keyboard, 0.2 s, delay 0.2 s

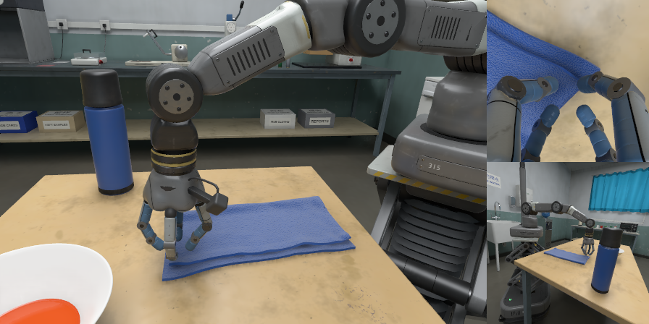R -97 296 378, -5 100 -1, -100 -5 -6, 29, tips 0 -21 123, 21 0 123, 0 21 123, -21 0 123. Camera 337, 1 39 92, 100 -2 0

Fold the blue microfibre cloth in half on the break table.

> d1 f9 q2
